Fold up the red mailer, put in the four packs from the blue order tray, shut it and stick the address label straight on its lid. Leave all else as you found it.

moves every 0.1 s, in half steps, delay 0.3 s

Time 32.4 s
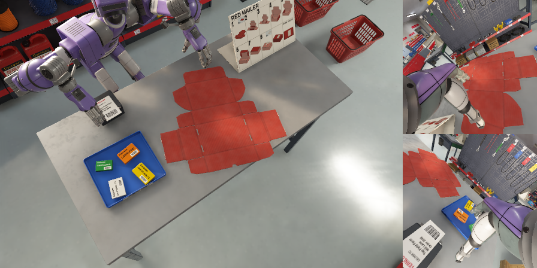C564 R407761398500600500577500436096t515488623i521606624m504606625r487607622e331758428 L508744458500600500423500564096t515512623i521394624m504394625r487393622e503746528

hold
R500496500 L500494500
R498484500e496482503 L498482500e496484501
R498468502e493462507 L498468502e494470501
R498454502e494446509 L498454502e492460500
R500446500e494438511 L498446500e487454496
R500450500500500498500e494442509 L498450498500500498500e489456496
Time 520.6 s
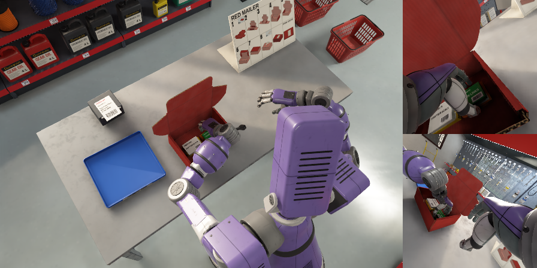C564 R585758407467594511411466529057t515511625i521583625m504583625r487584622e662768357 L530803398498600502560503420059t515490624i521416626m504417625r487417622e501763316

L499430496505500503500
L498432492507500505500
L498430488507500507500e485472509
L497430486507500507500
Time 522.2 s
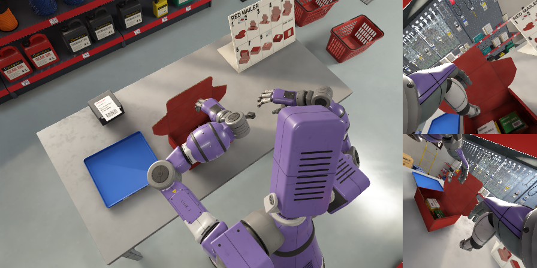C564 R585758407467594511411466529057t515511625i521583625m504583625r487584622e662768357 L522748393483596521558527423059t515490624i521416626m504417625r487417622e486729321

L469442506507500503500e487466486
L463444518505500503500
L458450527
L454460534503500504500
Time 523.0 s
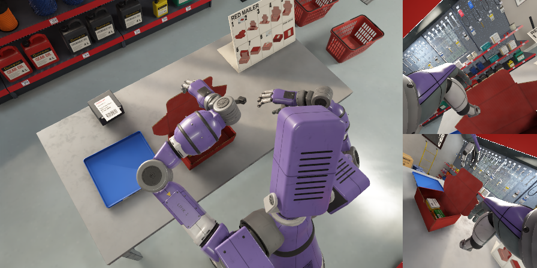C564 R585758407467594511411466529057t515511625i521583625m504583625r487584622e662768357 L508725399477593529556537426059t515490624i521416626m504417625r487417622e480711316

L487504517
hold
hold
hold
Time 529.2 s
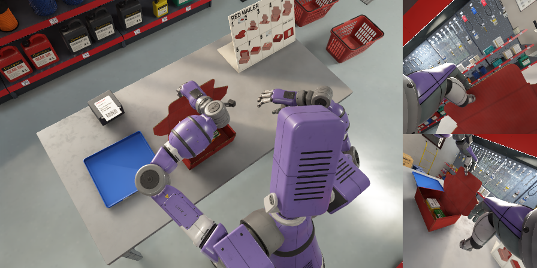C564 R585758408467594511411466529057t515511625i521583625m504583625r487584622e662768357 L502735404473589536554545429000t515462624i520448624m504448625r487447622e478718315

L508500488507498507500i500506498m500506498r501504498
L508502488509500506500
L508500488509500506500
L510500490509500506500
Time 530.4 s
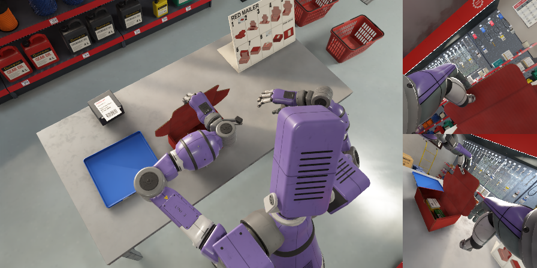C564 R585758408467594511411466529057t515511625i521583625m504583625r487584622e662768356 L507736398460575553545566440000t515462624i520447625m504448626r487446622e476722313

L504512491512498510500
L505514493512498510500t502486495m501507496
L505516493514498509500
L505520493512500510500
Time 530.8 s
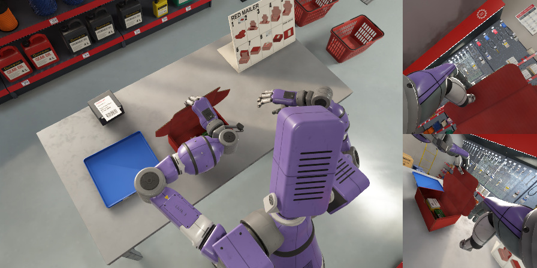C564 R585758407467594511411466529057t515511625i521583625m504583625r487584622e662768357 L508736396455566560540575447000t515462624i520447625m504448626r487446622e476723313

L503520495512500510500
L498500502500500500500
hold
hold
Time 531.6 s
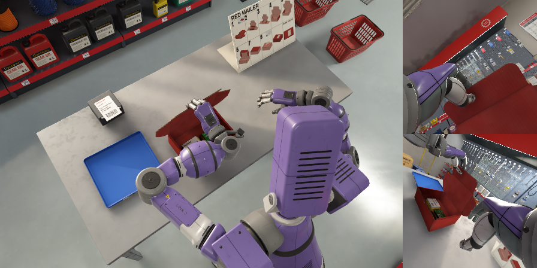C564 R585758407467594511411466529057t515511625i521583625m504583625r487584622e662768357 L509737395451558565535581454000t515461623i520446625m505447626r487445622e476725313

L502502498
L503504495502498502500
L505508493507498505500
L506510491507498507500t502488496i500508497m500508495
L506512491507498507500
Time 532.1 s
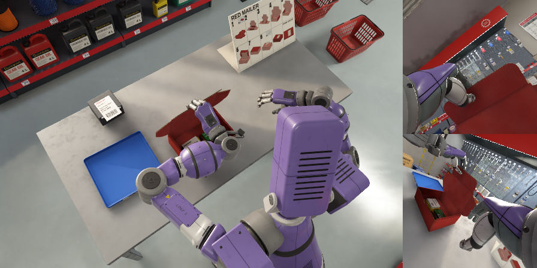C564 R585758407467594511411466529057t515511625i521583625m504583625r487584622e662768357 L510737394451558565535582454000t515461623i520446625m505447626r487445622e476726313

L505512493507498507500
L503514495509498506500
L503516495510500508500
L501518496512500508500
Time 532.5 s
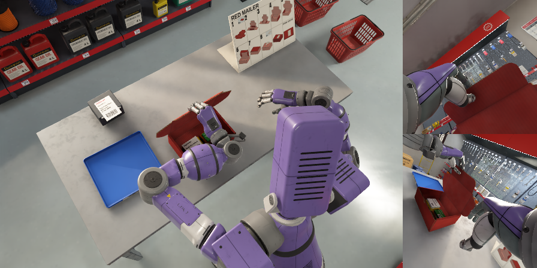C564 R585758407467594511411466529057t515511625i521583625m504583625r487584622e662768357 L511738392448552568532585458000t515461623i521446625m504447625r487445622e477727313

L502520498512498508500
L500524500510498508500
L498524502510498508500e506526499
L496524503509500506500
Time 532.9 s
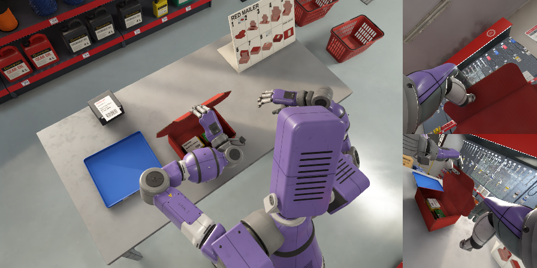C564 R585758407467594511411466529057t515511625i521583625m504583625r487584622e662768357 L512739391446544572527590465000t515461623i521446625m504447625r487445622e478729314

L496524503507500507500e503528495
L495524503507498507500
L496520503507498505500
L496520503507500505500e503522495
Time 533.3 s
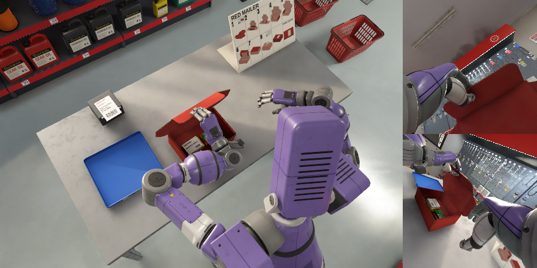C564 R585758407467594511411466529057t515511625i521583625m504583625r487584622e662768357 L512742391443535575521594472000t515460623i521447625m504447625r487446622e479733314

L496520503507500505500
L496518503507500505500
L496516503507500505500e503522495
L496518503507500505500
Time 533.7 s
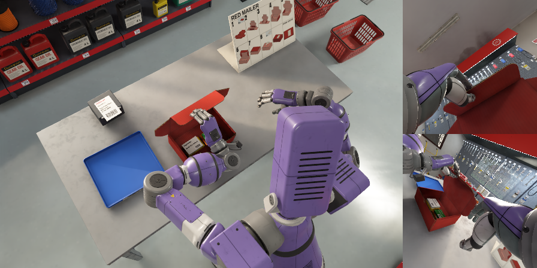C564 R585758407467594511411466529057t515511625i521583625m504583625r487584622e662768357 L512745391442528576517596477000t515461623i521447625m504447625r488447621e480737313

L495518503505498503500
L495518503505498503500e505520495
L495518503507500505500
L496518503507500505500e504524491
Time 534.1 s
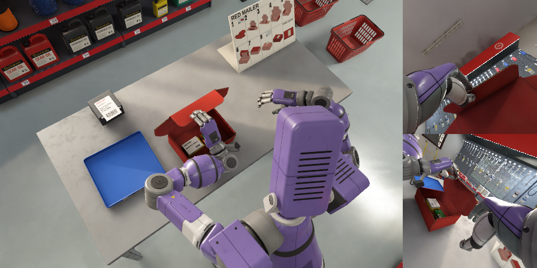C564 R585758407467594511411466529057t515511625i521583625m504583625r487584622e662768357 L512748391441522578513598483000t515461624i521448625m504448625r488447621e480741313

L496518503505500503500
hold
L496508503
hold
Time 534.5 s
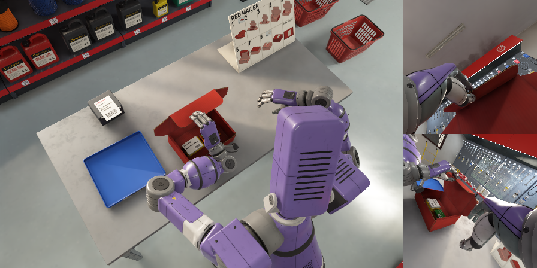C564 R585758407467594511411466529057t515511625i521583625m504583625r487584622e662768357 L512750392440516578510599487000t516461624i521448625m504448624r488448621e481745312

hold
hold
L500500500500500500500
hold
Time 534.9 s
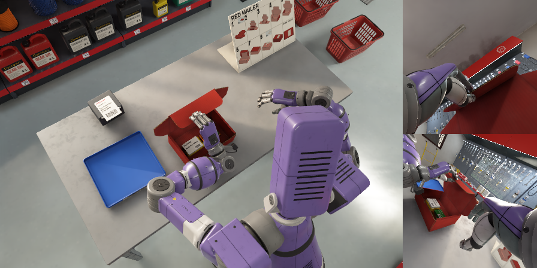C564 R585758407467594511411466529057t515511625i521583625m504583625r487584622e662768357 L511751392440516579510599488000t516462624i521448625m504448624r488448621e482746311

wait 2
Rt500501500i500498500m500498500r500498500 Lt501489496i500505498r500501499
Rt500504500i500495500m500495500r500495500 Lt500495499i500502500m500503499r500501500
Rm500495500r500495500 Lt500501500i500499500m500499500r500499500
Rt500504500i500495500m500495500r500495500 Lt500501500m500499500r500499500
Rt500504500i500496500m500496500r500496500 Lt500502500i500498500m500498500r500498500
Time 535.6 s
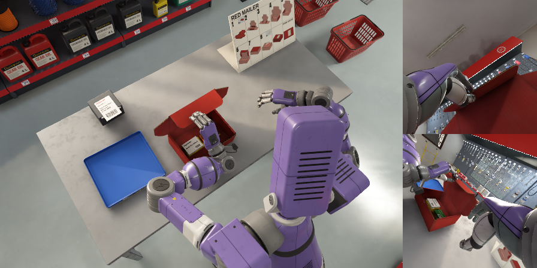C564 R585758407467594511411466529057t515511625i521583625m504583625r487583622e662768357 L512751392440515579509599488000t515462624i521448624m504448624r488448621e482746312

Rt500504500 Lt500502500i500498500m500498500r500498500
Rt500504500i500497500 Lt500504500i500495500m500495500r500496500
Rt500501500i500499500 Lt500510500i500487500m500490500r500487500
Rt500501500 Lt500515500i499484499m500483500r499480499
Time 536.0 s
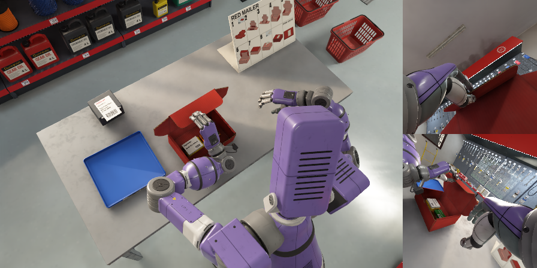C564 R585758407467594511411466529046t515515625i521576625m504576625r487577622e662768357 L512751392440515579510599488003t515463624i521446625m504446625r488446621e482746311

Ri500501500 Lt500514500i499479498m501485498r500482499
Lt500508500i500489500m501484498
Li500496501m500489499r501498501
Li501503501m500494500
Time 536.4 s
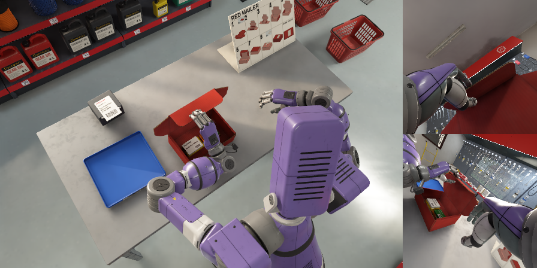C564 R585758407467594511411466529041t515518625i521574625m504575625r487576622e662768357 L512751392440515579510599488025t515473624i521433625m504433625r487432621e482746311

R500500500496502503500 L502492498497500496500m499504501r500503501
R500500502493506505500 L505482493493500493500m500507501r500503500e495502493
R501500504489510508500 L514476479489502494500i500502500m500506501e491508484
R501502504486514511500 L522476465488506492500m500503501r500501500e489516476
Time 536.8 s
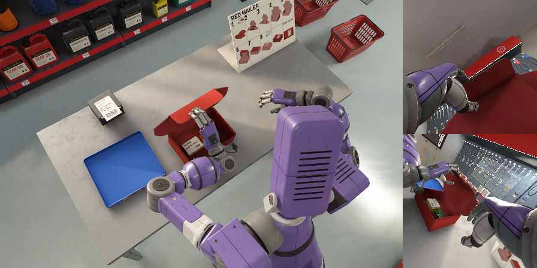C564 R585758407467594511411466529041t515519625i521575625m504575625r487576622e662768357 L511751392440516579510599488047t515481624i521422625m504417624r488422622e482746311

R499502504484516513500 L522482455491510494500e487522468
R499502504482516514500 L518490449495512495500e484528460
R497502505482516514500 L504496456502512489500e482530453
R497502507482516512500 L486500468507514482500
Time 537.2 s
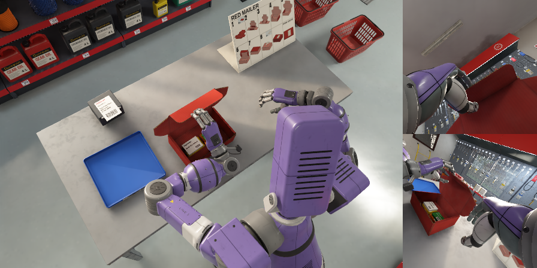C564 R585758408463593506415463537041t515519625i521575625m504575625r487576622e661770355 L514747388443524578514597481042t515481624i521425625m504424625r488425622e480748308

R496502509484514511500 L473502475510514478500
R494502509484514513500 L467504476511514475500
R494502509482516514500 L462508471513514473500
R494502511484516513500 L459510469513514473500
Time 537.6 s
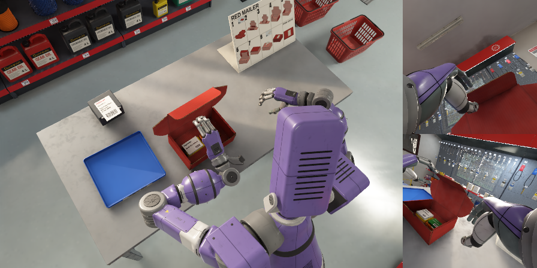C564 R584758409454589499424461552041t515519625i521575625m504575625r487576622e660773353 L516746379452529583520596479042t515481624i521425625m504424625r488425622e476753299

R492502512484516513500 L457512468511514473500
R493502514482516514500 L455512468511514473500e471482424
R493502514482516514500 L455512468511514473500
R490502512484516511500 L457512470511514473500
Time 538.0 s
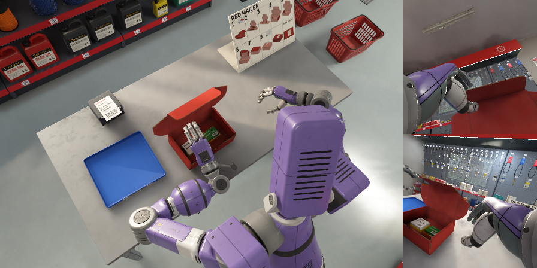C564 R583758411445584494434461565041t515519625i521575625m504575625r487576622e658775352 L509747373467529590536592484042t515481624i521425625m504424625r488425622e470753285

R488504513484516511500 L460514471511514473500
R489504515484516513500 L462516473511514475500
R489506516484516513500 L465514476509512474500e492478449
R487504519482516514500 L467512480507512472500
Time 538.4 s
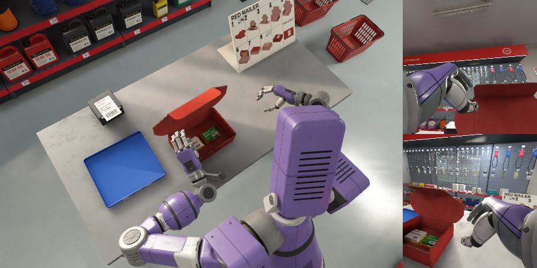C564 R581759413437577491446465576041t515519625i521575625m504575625r487576622e655777351 L500750366482526595552584486042t515481624i521425625m504424625r488425622e465749269

R487504517482514514500 L470510484500510471500
R487504517484516513500 L469510486496510470500
R487504517484516513500 L467510486496510470500
R487504517484516511500 L465512489496510470500
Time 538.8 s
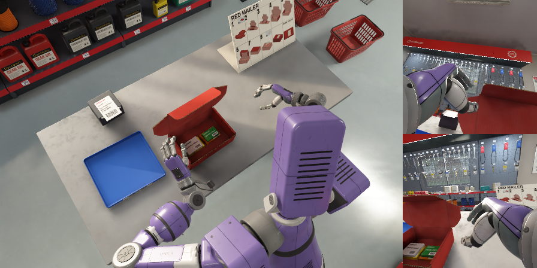C564 R578759417429569489459471586041t515519625i521575625m504575625r487576622e651780350 L493752361496522598566574486042t515481624i521425625m504424625r488425622e463745257

R485506519482516514500 L462512493494510469500
R486504521482516514500 L463510497494510471500
R486504521484514511500 L465510499495508473500e507492464
R485504519486514511500 L467510500495508475500e516518458
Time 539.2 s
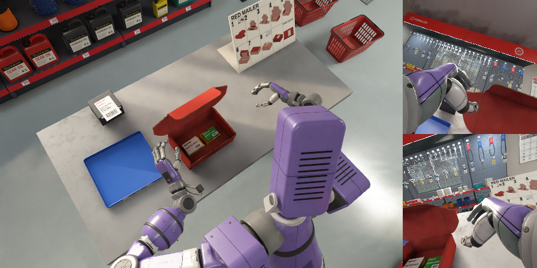C564 R575760420421561490471478593041t515519625i521575625m504575625r487576622e647782350 L487755358509523597580557479042t515481624i521425625m504424625r488425622e463739248

R485504517486514511500 L467512500495508475500e522534457
R484506520484516513500 L464512503495510473500e523536463
R482504520484514513500 L463508507495510473500e520526476
R480506522487510515500 L464510511496508470500e512518489
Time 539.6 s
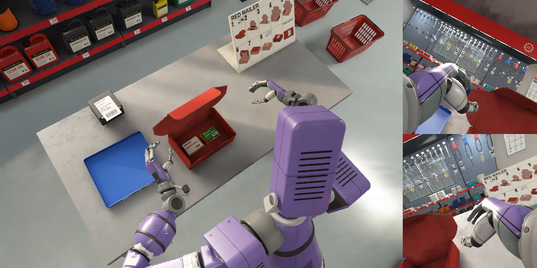C564 R571760425415552492483488598041t515519625i521575625m504575625r487576622e642784351 L480757358520524595588539472042t515481624i521425625m504424625r488425622e464738240

R474506524489506516500 L466510515496508470500e504512501
R468510523494500520500 L469512520494508471500
R460510524498496521500 L473510526495510475500e498514519
R458510523500494518500 L474512536497508484500
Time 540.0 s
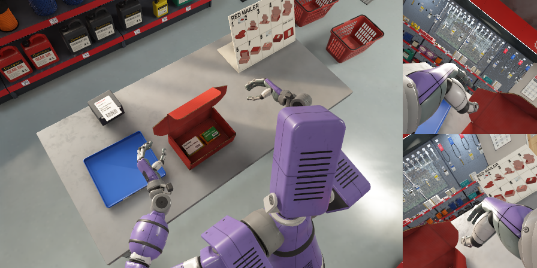C564 R567761429410543495493498600041t515519625i521575625m504575625r487576622e636786351 L473759359532522592591518464042t515481624i521425625m504424625r488425622e468744235

R457512521499494516500 L478514543498508492500
R457512519499496516500 L482512553500506498500e498524549
R461510518499496515500 L484510550500504500500
R470508514498496513500 L487508539500504500500
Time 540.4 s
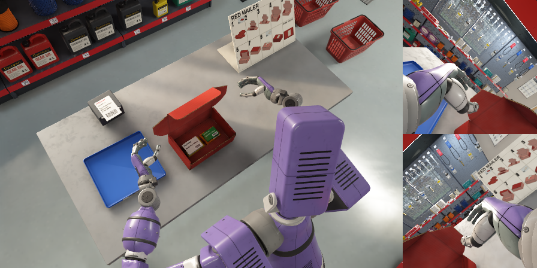C564 R559762434405530491491500600041t515519625i521575625m504575625r487576622e629788353 L467762365542518589591501458042t515481624i521425625m504424625r488425622e468747238

R482506510500498508500 L491506524
L496502511
hold
hold
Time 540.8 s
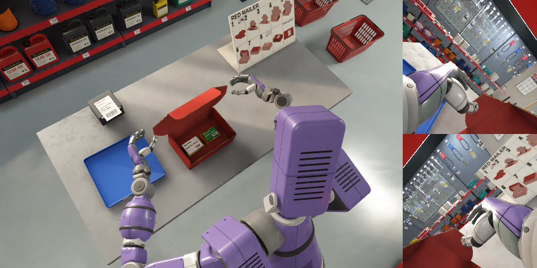C564 R551764437403519487487500599041t515519625i521575625m504575625r487576622e622788354 L464764375546517587589500453042t515481624i521425625m504424625r488425622e467751248

hold
hold
hold
hold
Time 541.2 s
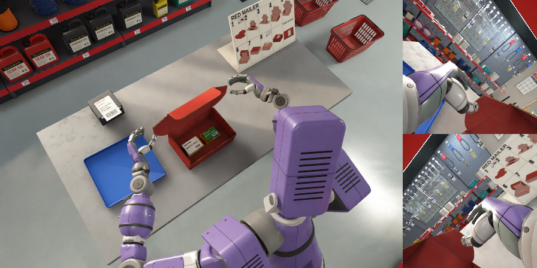C564 R550764438402518487487500599041t515519625i521575625m504575625r487576622e621788354 L463764376546517587588500453042t515481624i521425625m504424625r488425622e467751249

hold
R498500498t500505500i500495500m500495500r500495500 L500502500t500496500i500504500m500505500r500505500
R495500495 L504500501e504510501
R493500493t500502500i500498500m500498500r500495500 L507500505t500496500i500504500m500505500r500505500
R491500494t500507498i500497499m500498499 L509500504t500499500i499500500m500501500r500502500
R491500494t500502500i500498500m500498500 L509500504t500494499i500503500m500502500
R488500492t500503500i500498500m500498500 L509500504t500501500i500499500m500501500
R490498492t500507498i500495499m500497499 L509498506t500495499i500503499m500502499
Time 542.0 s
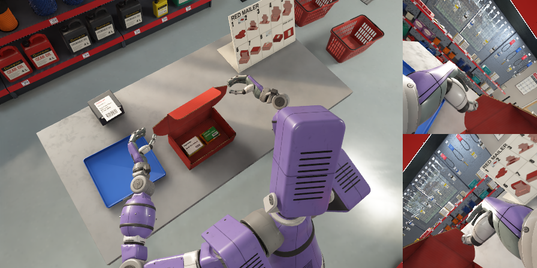C564 R549764437402518487487500599033t515523625i521571625m504571625r487571622e621788354 L464764376546517587588500453034t515478624i521429625m504429625r488430622e467752249

R491498494t500499500i499500500m500499500 L509498506t500501500i500499500m500501500
R491500494i500501500 L509500506t500495500i500503500m500502500
R491500494m500501501 L509500504t501492499i500505500m500502500
R491500494 L509500504t501491498i500506499m500503499
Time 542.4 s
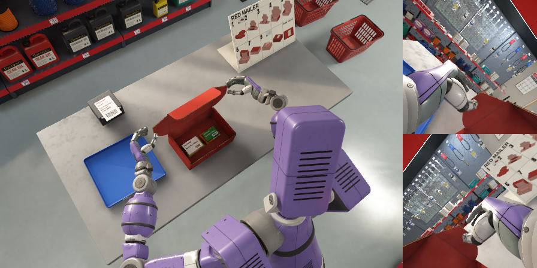C564 R547764435402518487487500599025t515528624i521568625m504569625r487570622e620789353 L466764377546517587589500453030t515475624i521430625m504431625r488431622e468753250

R491500494 L507500507t499504500i500498500m500498500
R491500494498500500500 L508500509t499508502i500496501
R491500494 L507498507
R491500494 L507498505t500503501
